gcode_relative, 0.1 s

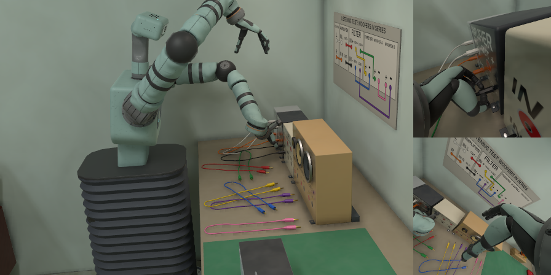R 457 -141 1305, -6 10 -99, 100 -7 -6, 81, tips 13 -10 103, 18 89 104, 3 90 105. L 574 114 846, 54 5 -84, 9 -100 0, 4, tips 12 -27 89, 15 -50 91, 5 -38 53. Base. Camera 293 -1737 1562, -1 94 -33, 100 -2 -9

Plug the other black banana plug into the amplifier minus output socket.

T1 G91 G1 X-0.4 Y0.0 Z0.2
T2 G91 G1 X-6.9 Y-4.9 Z12.2 A0.0 B0.0 C-1.0 S10.0
T2 M100 (thumb) 1.1 2.5 1.0
T2 M100 (index) -1.2 -4.7 0.0
T2 M100 (middle) 0.0 1.0 3.1
